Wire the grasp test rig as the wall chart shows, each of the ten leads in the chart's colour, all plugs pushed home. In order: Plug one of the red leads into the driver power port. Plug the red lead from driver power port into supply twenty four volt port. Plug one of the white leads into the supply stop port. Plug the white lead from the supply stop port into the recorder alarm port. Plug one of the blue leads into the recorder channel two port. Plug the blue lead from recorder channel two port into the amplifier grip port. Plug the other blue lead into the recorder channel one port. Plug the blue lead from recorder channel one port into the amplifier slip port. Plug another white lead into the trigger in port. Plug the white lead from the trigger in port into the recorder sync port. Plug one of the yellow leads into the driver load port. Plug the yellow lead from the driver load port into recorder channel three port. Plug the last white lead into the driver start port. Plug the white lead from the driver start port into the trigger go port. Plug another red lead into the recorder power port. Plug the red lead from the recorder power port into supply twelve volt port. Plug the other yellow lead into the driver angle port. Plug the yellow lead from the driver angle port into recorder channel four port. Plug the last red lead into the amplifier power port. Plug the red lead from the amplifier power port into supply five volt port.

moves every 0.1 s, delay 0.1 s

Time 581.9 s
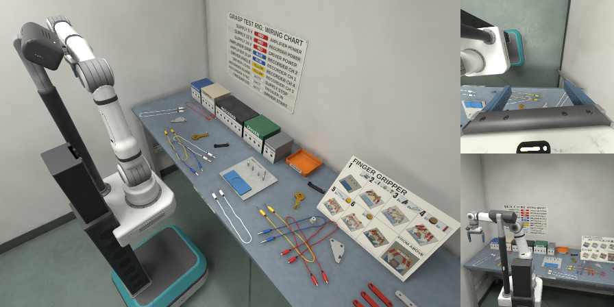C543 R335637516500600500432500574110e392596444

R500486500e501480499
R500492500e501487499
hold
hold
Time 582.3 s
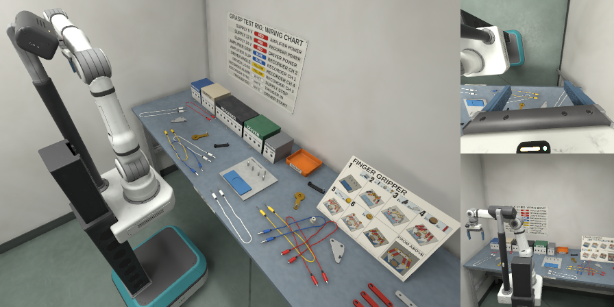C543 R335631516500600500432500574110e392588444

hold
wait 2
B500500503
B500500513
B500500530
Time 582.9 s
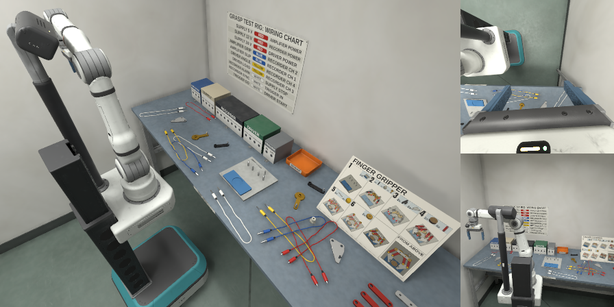C543 R335631516500600500432500574110e392588444

R499500499 B500500549
B500500566
B501500581
R500500500 B502500591
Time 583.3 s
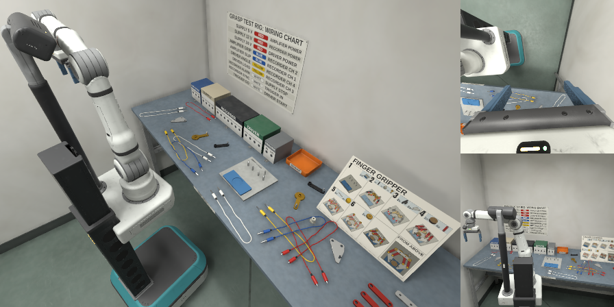C543 R325631509500600500425500566110e390588443

B502499598
R499500499 B502498601
B502498598
R500500501 B501497590
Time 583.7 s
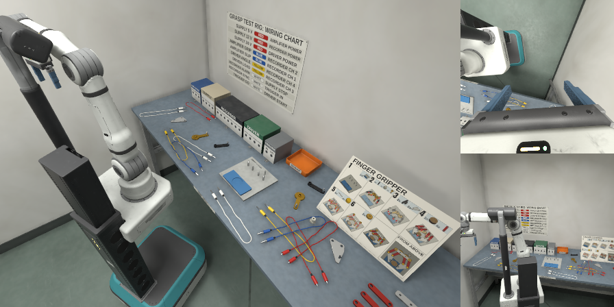C543 R309631495500600500414500551110e385588443

B500496574
B501496557
hold
R500501503 B507495523
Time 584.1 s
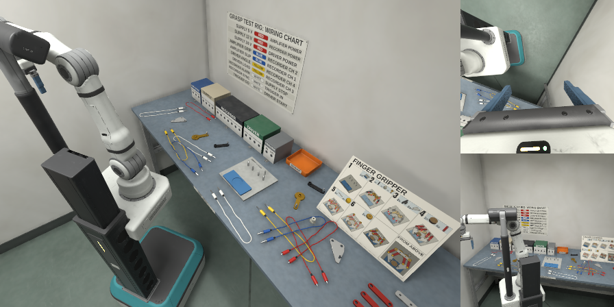C543 R299631484500600500408500539110e381588442

B519495512
R503499505 B529495508
B536496508
B539497507
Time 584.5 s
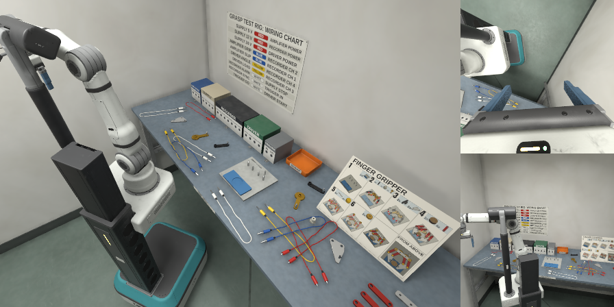C543 R304631495500600500408500540110e384588450

B537498506
B531498506
B522498506
B510498508
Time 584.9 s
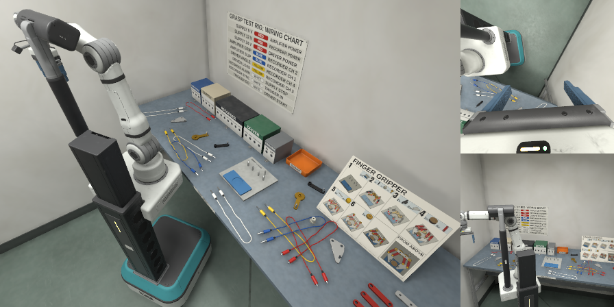C543 R311631511500600499409500541110e391588465

R499500497
hold
hold
hold
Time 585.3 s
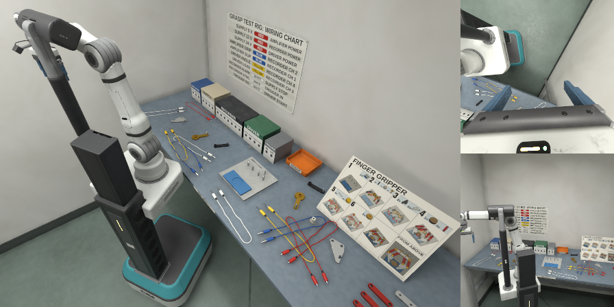C543 R311631510500600500409500541110e392588467

hold
hold
hold
hold
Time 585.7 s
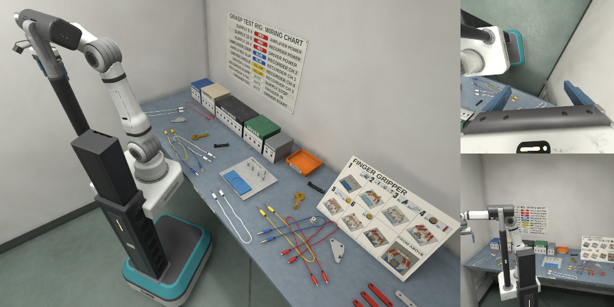C543 R311631510500600500409500540110e392588467

R512508510500503499460 B500500500
R525517519500506497460
R534523530501511495460
R537526536501515494460
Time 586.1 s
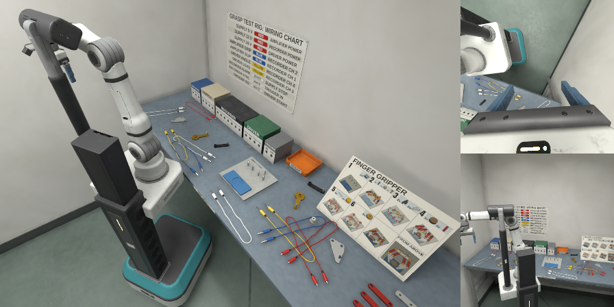C543 R318636517503600499411503546094e394588467

R539528539501517493460
R540528541502517493460
R542527540502517493460
R543526539502517494466
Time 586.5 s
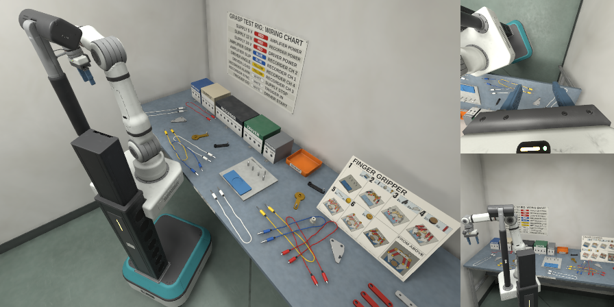C543 R335649533512599499427510567058e396588469

R545526537502517494500
R547527534503518493500
R549526531503518493500
R551525528503517494500
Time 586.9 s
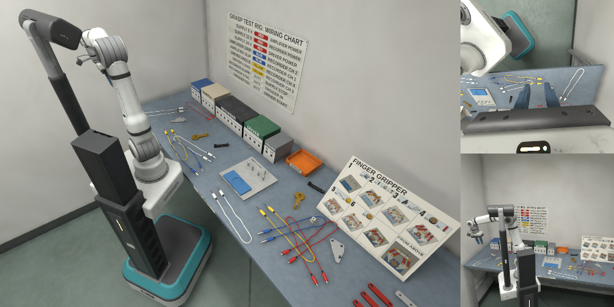C543 R356660549521598497448514584028e396588474

R553526525503517495500
R554527522503518495500
R554527519503518495500
R554527516503517495500
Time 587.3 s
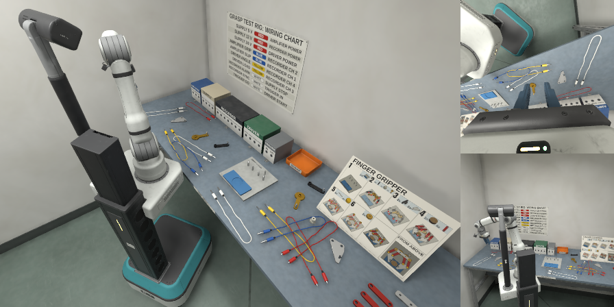C543 R379672559527596493474514596028e398589480

R555528515503517495500
R554529516503518495500
R552529520503518495500
R550529524503518496500
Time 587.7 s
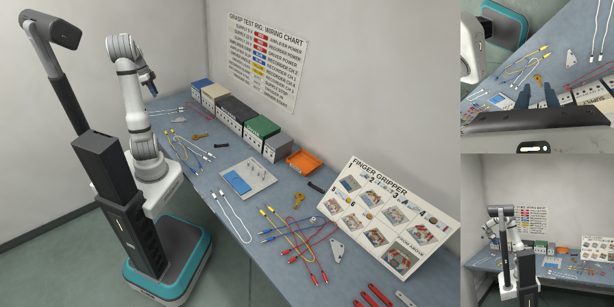C543 R403685566531594489501511599028e401591487

R549529526504518496500
R549529528504518496500
R548529529504518497500
R548529530504518497500
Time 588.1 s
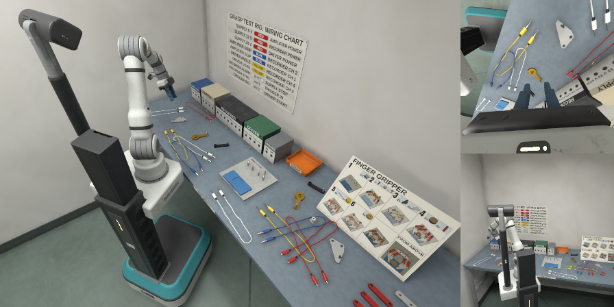C543 R422696575532593485525507596028e406596502

R548529530504517497500
R547529531504517497500
R547528531505518497500
R547528530505518498500
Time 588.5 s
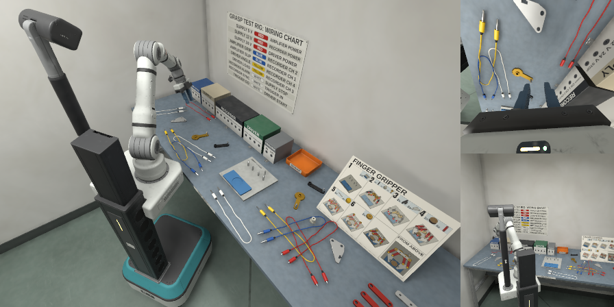C543 R445710589531593480553500585028e415607519

R545528528504517498500
R541526527504515498500
R534521523504511499500
R525515517503506499500
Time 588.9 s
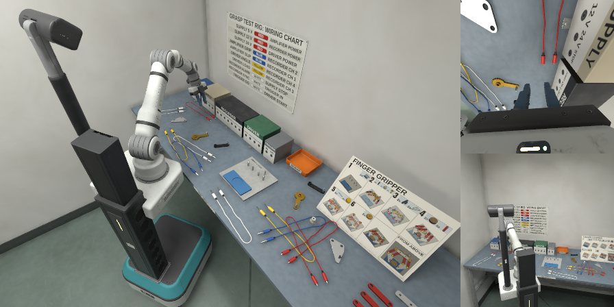C543 R462721600528593478571495570028e425621533

R514508509501503499500
hold
hold
hold
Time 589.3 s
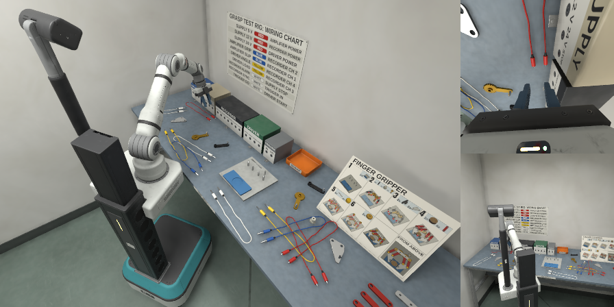C543 R469725604527594478575493566028e430628537

hold
hold
R498513500501500500490
R496528499
R496538499
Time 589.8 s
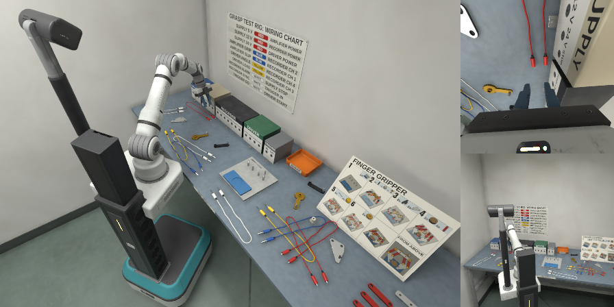C543 R469727604528594479575493566028e430628538

R496540500
R498537501
R500531501
R501523501500499501500
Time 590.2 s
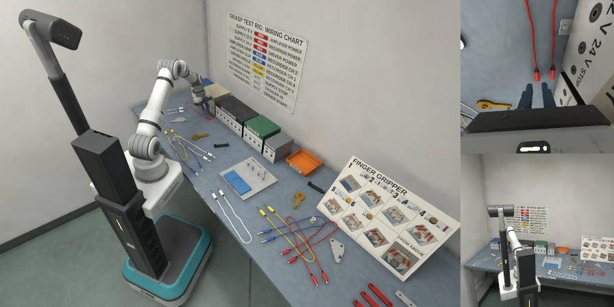C543 R467744604528594479575493566018e430636543

R501516500
R500510500
R500506500
R500502500
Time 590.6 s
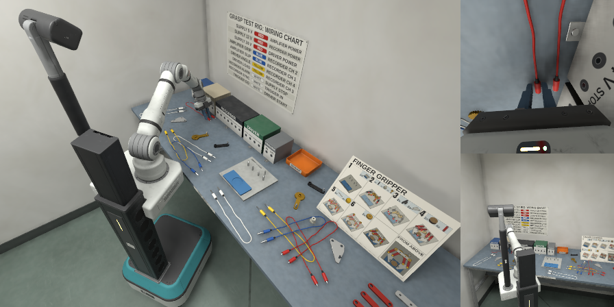C543 R468752604527594479575493566018e431641545

hold
hold
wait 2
R501501499
R501503498
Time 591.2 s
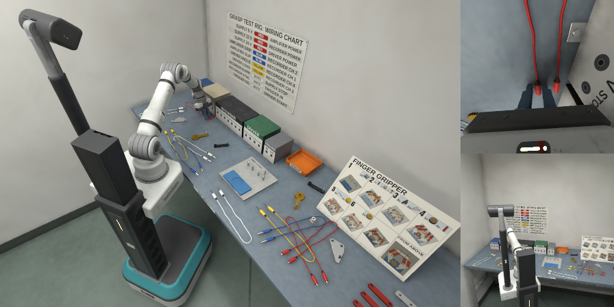C543 R468752604527594479575493566018e431641545

hold
hold
R501501499
R501501499500500500482
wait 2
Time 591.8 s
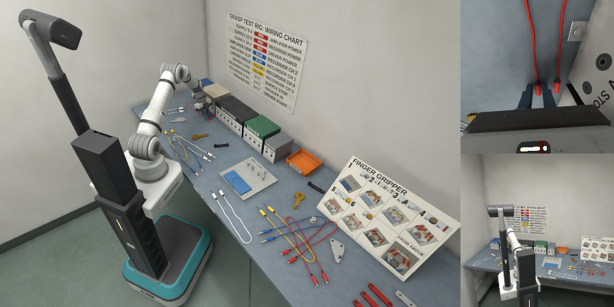C543 R468753604527594479575493566018e432641545

hold
hold
hold
R500484498
R499465498500499499500
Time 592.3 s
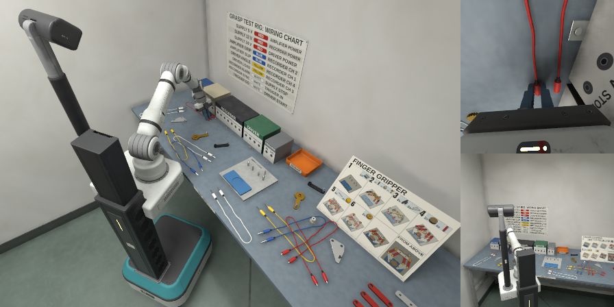C543 R468753604527594479575494566012e432641545

R498449497500495499500
R498443497499490500500
R502439500499488500500
R505437501498487500500
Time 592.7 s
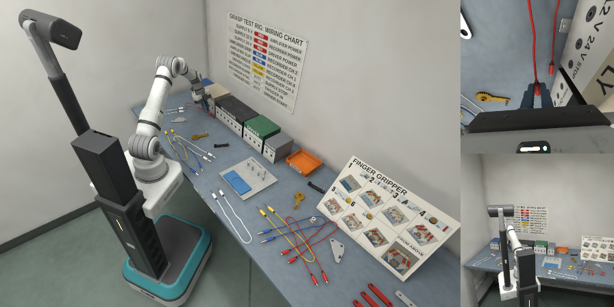C543 R468733603529594481569493572012e429628538

R507437501498486500500
R507438501499486500500
R507437500499486500500
R506437499498486499500
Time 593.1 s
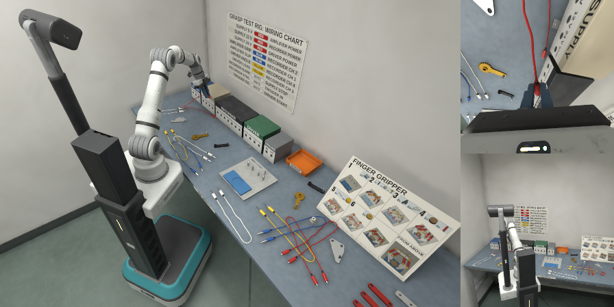C543 R470706603532594487552494585012e427616528

R506437499498486499500
R506438499499487500500
R506438499499487500500
R505438499499486500500
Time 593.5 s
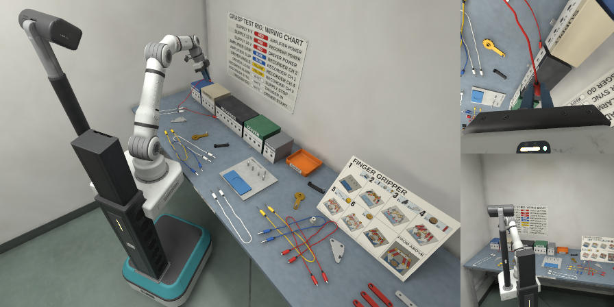C543 R473678603535593492533496594012e425609519

R504437499500486500500
R504437499501486499500
R504437500504486497500
R502439500507487495500
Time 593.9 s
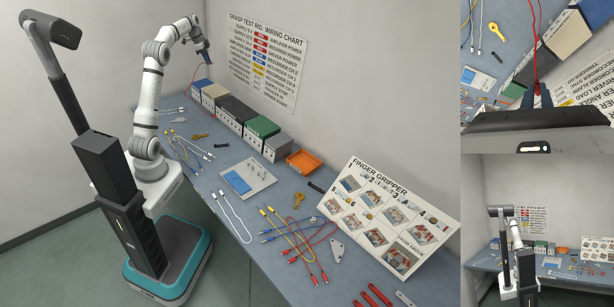C543 R475650602536593500512495599012e425605514

R501445499509488494500
R501453500509490494500
R501462501508492495500
R500468501507493495500
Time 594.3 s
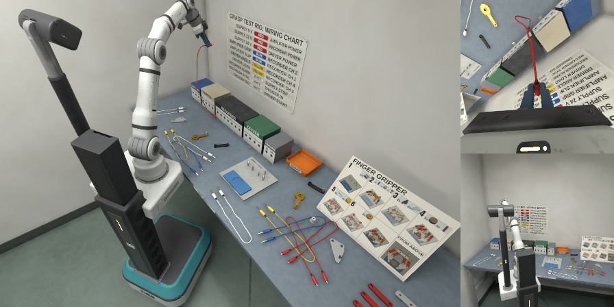C543 R475626602542589518493483598012e423600507

R500470500507493495500
R499468500507493495500
R499463500507493495500
R496460500506491494500
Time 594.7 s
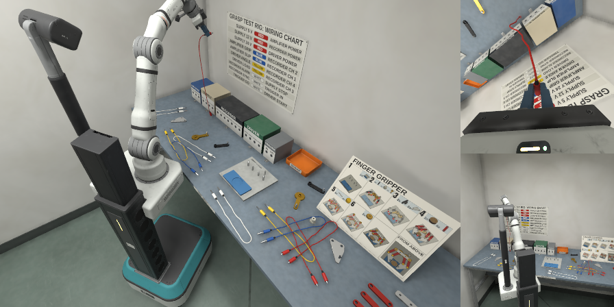C543 R475612602546583532481474595012e421597501

R487472500503490495500
R478491500499490498500
R476523501492488500500
R480550500486486502500
